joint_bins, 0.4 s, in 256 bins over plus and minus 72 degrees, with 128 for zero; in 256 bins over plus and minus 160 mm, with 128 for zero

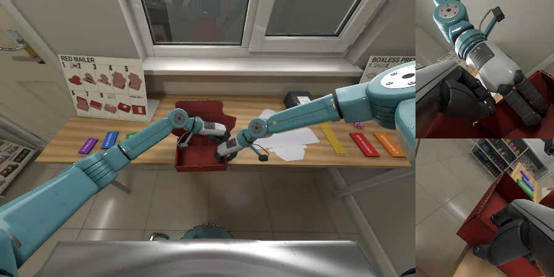R joints 102 26 -136 96 -43 16 114, 434 -75 762, 0 -1 -100, -2 100 -1, 7, tips 15 38 123, 21 60 125, 4 60 124. L joints 53 17 -58 80 88 -50 -52, 489 -66 819, 3 -38 -92, -6 92 -38, 0, tips 15 -42 124, 21 -52 125, 4 -51 125. Torso joints 264. Base. Head 0 54. Camera 158 0 1308, 58 0 -81, 0 -100 0

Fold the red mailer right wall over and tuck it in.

128 128 128 127 128 129 128 0 128 128 128 128 128 128 128 128 128 126 127 129 123 130 129 122 0 128 131 129 128 126 129 128 127 128 128 128 128 128 128 128
